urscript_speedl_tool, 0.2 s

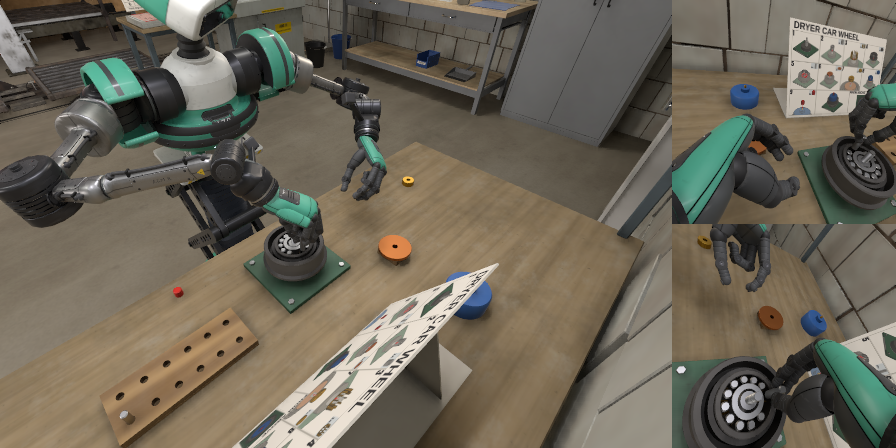R -70 487 489, 0 100 0, 100 0 7, 3, tips 15 36 125, 23 54 125, 6 55 126, -10 43 56, -22 42 51. L 39 478 637, -54 67 -52, -69 0 72, 28, tips 15 -25 124, 24 -68 125, 6 -68 125, -10 -41 66, -22 -40 60. Base. Camera 1471, 0 68 74, 100 0 0

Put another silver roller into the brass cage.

speedl(in_tool([0.002, 0.001, 0.036, 0.00, 0.00, 0.00]), a=5) # right
rq_move(255) # right
set_thumb([0.000, 0.000, 0.000]) # right
set_index([0.000, 0.000, 0.000]) # right
set_middle([0.000, 0.000, 0.000]) # right
set_ring([0.000, 0.000, 0.000]) # right
set_little([0.000, 0.000, 0.000]) # right
speedl(in_tool([0.000, 0.000, 0.000, 0.00, 0.00, 0.00]), a=5) # left
rq_move(180) # left
set_thumb([0.000, 0.000, 0.000]) # left
set_index([0.000, 0.000, 0.000]) # left
set_middle([0.000, 0.000, 0.000]) # left
set_ring([0.000, 0.000, 0.000]) # left
set_little([0.000, 0.000, 0.000]) # left
set_base([0.000, 0.000, 0.00])
